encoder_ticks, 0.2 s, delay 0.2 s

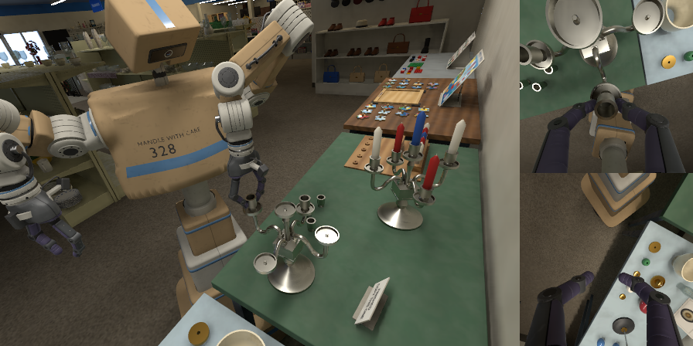R joints 145 51 -123 133 -77 31 115, 288 -326 261, 0 0 -100, 62 78 1, 36, tips 0 -27 146, 0 26 146. L joints 131 6 -116 112 -56 29 -60, 326 97 226, 0 0 -100, 24 -97 0, 22, tips 0 19 145, 0 -20 146. Torso joints 483. Base. Camera 833 -77 637, -78 33 -53, 45 88 -12
3702,2634,653,3564,1171,2397,3352,36,0,-27,146,0,26,146,3542,2119,733,3321,1409,2383,1361,22,0,19,145,0,-20,146,483,0,0,2048

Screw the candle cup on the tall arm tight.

3703,2634,653,3564,1171,2397,3351,36,0,-27,146,0,27,146,3544,2113,730,3316,1412,2388,1323,7,0,-7,133,0,16,127,483,0,0,2048
